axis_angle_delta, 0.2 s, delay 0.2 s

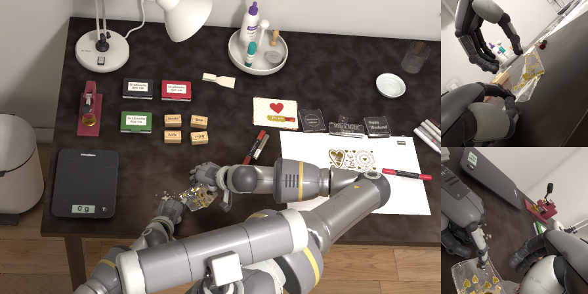R 503 -335 818, 13 -9 -99, 97 23 11, 35, tips 13 16 105, 18 63 105, 3 63 105, -11 64 102, -23 65 92. L 515 -258 745, 18 -39 -90, -38 82 -43, 0, tips 27 -66 79, 24 -92 102, 5 -33 54, -8 -32 50, -18 -32 46. Camera -20 426 2360, 31 -48 -82, -72 -68 12

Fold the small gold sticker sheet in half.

right position: -0.9 -3.3 -2.2; rotation: 0.22 0.19 -0.96 11.6; gripper: 4.0; thumb: 0.0 -0.3 0.0; index: 0.0 0.3 0.0; middle: 0.0 0.2 0.0; ring: 0.0 0.2 0.0; little: 0.0 0.3 0.0
left position: 0.1 0.1 -0.4; rotation: 0.94 -0.11 0.32 0.6; thumb: 0.0 0.2 0.3; index: 0.0 0.2 0.2; middle: -0.1 0.0 0.0; ring: 0.0 0.0 0.0; little: 0.0 0.1 0.1
